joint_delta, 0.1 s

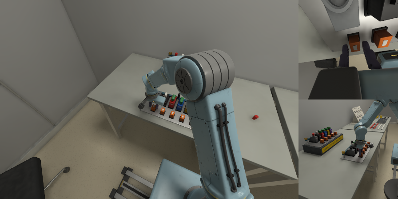R joints -45 36 2 101 -15 50 36, 413 380 46, 0 0 -100, -1 -100 0, 32. Torso joints 453. Base. Head 24 50. Camera 11 216 616, 59 26 -77, 41 -91 0

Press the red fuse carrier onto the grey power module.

R505465501487486558476500
